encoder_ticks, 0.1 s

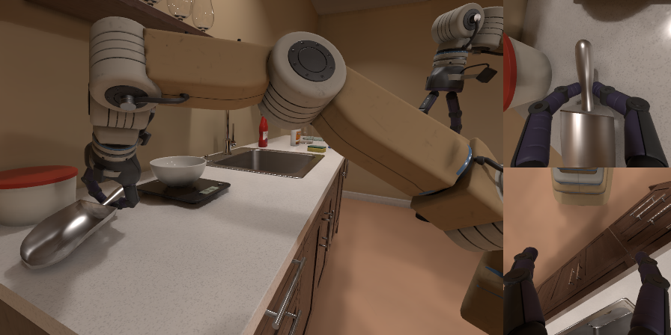R joints 168 -18 -130 60 26 96 168, 279 55 1095, 0 0 -100, 0 100 0, 126, tips 0 -74 146, 0 74 147. L joints 149 44 98 47 69 21 -130, 386 775 958, 58 23 -79, -33 -82 -48, 9, tips 0 12 145, 0 -13 145. Torso joints 312. Camera -121 669 1137, 91 -34 -23, -34 -94 3
3962,1846,572,2726,2342,3143,3962,126,0,-74,146,0,74,147,3741,2547,3164,2586,2837,2286,569,9,0,12,145,0,-13,145,312

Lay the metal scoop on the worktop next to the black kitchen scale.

3962,1845,572,2726,2342,3143,3962,126,0,-74,146,0,74,147,3778,2563,3177,2520,2845,2350,607,0,0,-13,130,0,25,121,312
